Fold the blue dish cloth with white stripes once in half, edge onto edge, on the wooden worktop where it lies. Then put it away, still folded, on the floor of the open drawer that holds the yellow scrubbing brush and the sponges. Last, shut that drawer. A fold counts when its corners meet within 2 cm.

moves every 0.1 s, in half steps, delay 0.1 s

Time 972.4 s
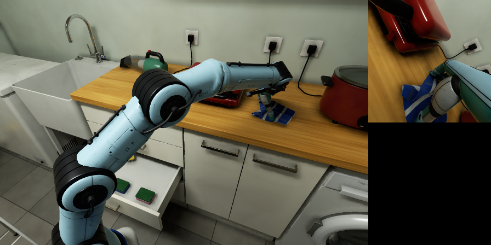C539 R593626433534594502502497600114t517485646i525623649m504624649r485626645l466622623e486557344

R500506509
R500508509t501504501
R500508509i501502499
R499508507497500499500
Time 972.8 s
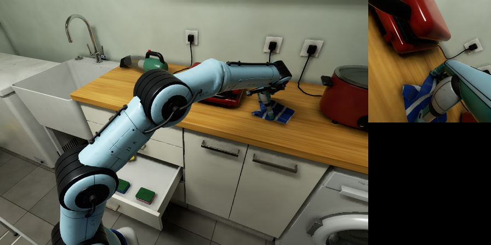C539 R593626435534594502502498600114t517487647i524623649m504624649r485626645l467622623e486557345

Rt502502501
R499508503i501504499
R500508500498500501500i501505498
Ri502505498
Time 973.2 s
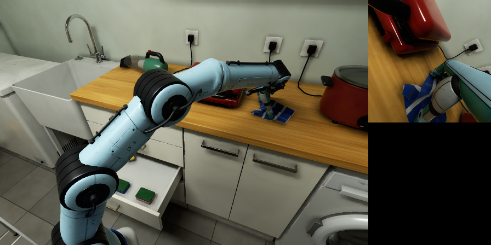C539 R593626435535594501502498600114t517488647i524623649m504624649r485626645l467622623e486557345

R500508500t502500500i502504499
Ri502505498
R500506504496500502500
R501502506493500503500
R502502510491500504500
R504502509489502505500t500499500
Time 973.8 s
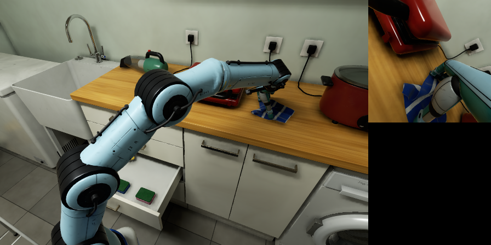C539 R593626436534594500502500600114t519488647i525623649m504624649r485626645l467622623e487558346

R504502509489502505500t499499500i502505498
R506502508489502505500
R507504510489502505500i502506498
R507504514489504505500i501506498
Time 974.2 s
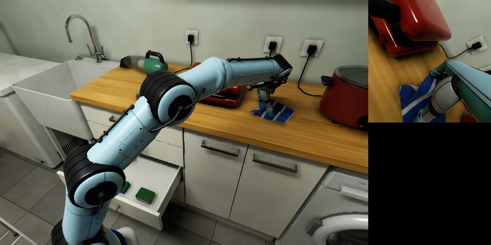C539 R593625437531595495503504600114t518487647i526623649m504624649r485626645l467622623e490560349

R508504521492506506500
R510504526494508507500
R512506530494510507500i501499500
R513506532496512506500i500498501
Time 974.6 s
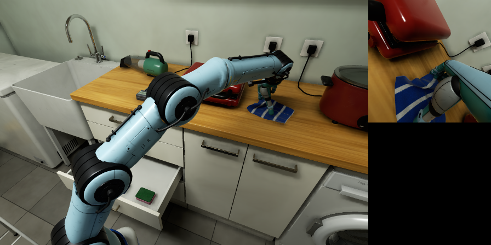C539 R595625441527596491506508600114t518487647i526629647m504624649r485626645l467622623e493564353

R513506532495512504500i500498501
R514504531496512506500i500498501
R514506531496512506500i500497501
R513506532496512506500
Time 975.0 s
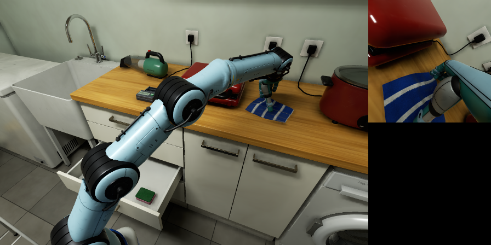C539 R597625446523597488512509599114t518487647i525626648m504624649r485626645l467622623e497569358

R512506530495512504500i501498501
R512506530495512504500
R510506522
hold
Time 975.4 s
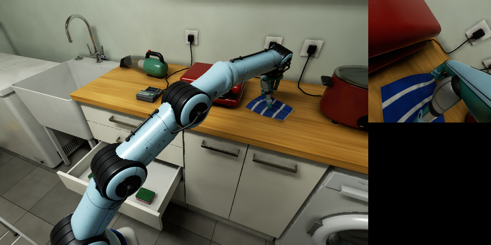C539 R599624451519597486519510598114t518487647i525623649m504624649r485626645l467622623e501575363

hold
Ri500502499
Ri500503499
hold
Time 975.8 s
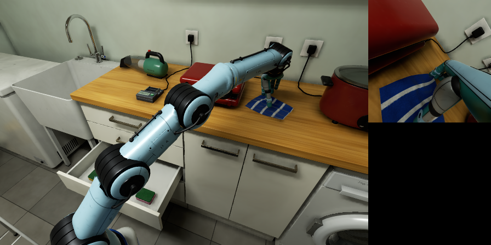C539 R599624452519597486520510598114t518487647i525622649m504624649r485626645l467622623e501576363

Ri500504499
Ri501503499
hold
hold
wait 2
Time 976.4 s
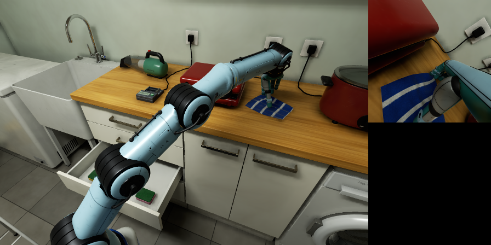C539 R599624452519597486520510597114t518487647i525626648m504624649r485626645l467622623e501576363

R496492497t500507501i501497501m500498500r500497500l500497501
R496480495498498501500t500510501i500493501m500494500r500493500l500495503
R493468490500490500500t500512501i500489501m500491500r500491500l500494503
R492462484502480499500t499510500i500490500m500490500r500490500l500494503
R492470479505468497500t499510500i500490500m500490500r500490500l501492503
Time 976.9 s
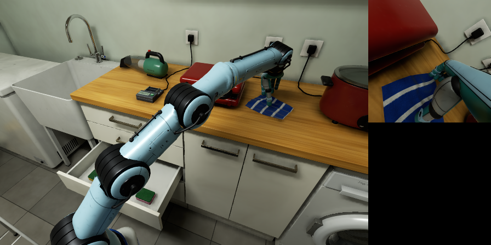C539 R599621451519597486517510598099t518499648i525615649m504616649r485617645l467615627e501574362

R496480478505462496500t500510500i500490500m500490500r500490500l501491503
R496490478506458495500t500511500i500490500m500489500r500490500l500491502
R496492478507458497500t500511500i500490500m500489500r500490500l500490501
R495492476507458497500t500510500i500490500m500489500r500489500l500490500
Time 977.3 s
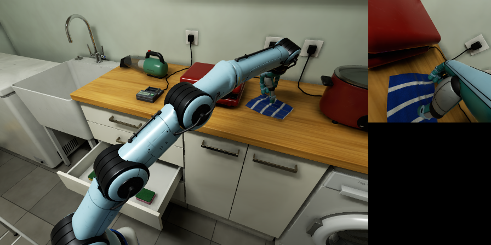C539 R598618448525597494495507600072t518513648i525602649m505603649r485603645l467602630e502573358

R496492478507456497500t500508500i500490500m500490500r500489500l500492499
R496494478507456497500t500501500i500495500m500495500r500495500l500497500
R498494477507456497500t500502500i500495500m500496500r500496500l500498500
R496492478507458497500i500499500m500499500l500499500
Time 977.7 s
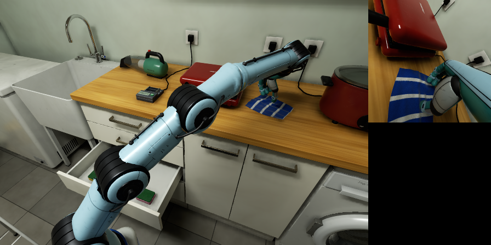C539 R597617444527596505469503595054t518520648i525592649m505592649r485593645l467594630e505574355

R496492478507458497500t501508499i500496500m500497500
R498494477507458497500t500500499i501500500m500499500
R498494477505456497500t500499500i500499500
R498494477505456497500
